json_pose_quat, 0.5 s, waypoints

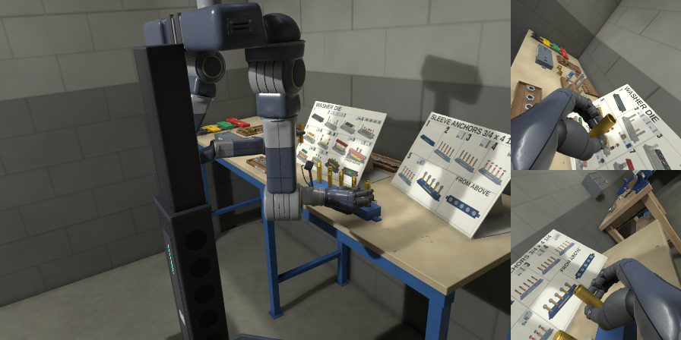R 442 -126 85, 99 -4 -12, -3 -100 2, 14, tips 15 32 124, 23 61 125, 6 61 125, -10 43 56, -22 42 51. L 471 268 204, 98 0 -19, -2 -100 -7, 15, tips 14 -32 124, 23 -63 125, 6 -62 125, -10 -42 58, -22 -41 52. Base. Camera -351 -905 595, 43 83 -35, 87 -49 -8
{"right": {"position": [0.442, -0.126, 0.085], "rotation": [0.019, 0.749, -0.005, 0.662], "gripper": 0.014, "thumb": [0.015, 0.032, 0.124], "index": [0.023, 0.061, 0.125], "middle": [0.006, 0.061, 0.125], "ring": [-0.010, 0.043, 0.056], "little": [-0.022, 0.042, 0.051]}, "left": {"position": [0.471, 0.268, 0.204], "rotation": [0.024, -0.771, 0.030, -0.636], "gripper": 0.015, "thumb": [0.014, -0.032, 0.124], "index": [0.023, -0.063, 0.125], "middle": [0.006, -0.062, 0.125], "ring": [-0.010, -0.042, 0.058], "little": [-0.022, -0.041, 0.052]}, "base": [0.000, 0.000, 0.000]}

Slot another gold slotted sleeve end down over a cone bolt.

{"right": {"position": [0.441, -0.125, 0.073], "rotation": [0.021, 0.748, -0.003, 0.663], "gripper": 0.000, "thumb": [0.016, 0.042, 0.122], "index": [0.023, 0.056, 0.123], "middle": [0.006, 0.056, 0.123], "ring": [-0.011, 0.043, 0.056]}, "left": {"rotation": [0.023, -0.771, 0.032, -0.636], "gripper": 0.001, "thumb": [0.014, -0.038, 0.123], "index": [0.023, -0.061, 0.125], "middle": [0.006, -0.057, 0.123], "ring": [-0.010, -0.041, 0.058], "little": [-0.021, -0.040, 0.053]}}
